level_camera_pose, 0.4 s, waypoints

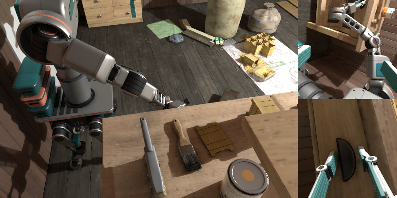R 200 841 633, 62 -24 -75, -4 -96 27, 46. L -104 551 1207, 13 53 -84, 8 -85 -52, 144. Camera 884, -3 72 69, 100 4 0
R550710408562476425496404527046 L474638552513553416508415448144

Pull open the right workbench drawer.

R550710408562477425496404527006
